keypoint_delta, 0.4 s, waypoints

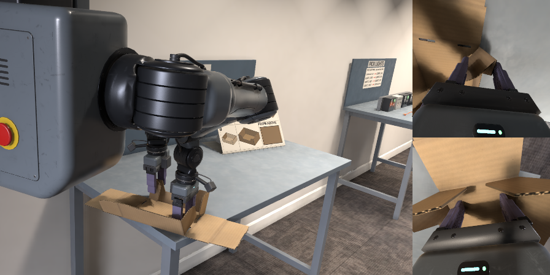R -21 584 1061, 0 100 0, -38 0 -92, 80. L -122 541 1193, 4 99 9, 38 -10 92, 56. Base. Camera 1449, 2 29 96, 100 -9 0

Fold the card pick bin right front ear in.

R499505499502499504499499495 L500499492484505462514496534 B500500500
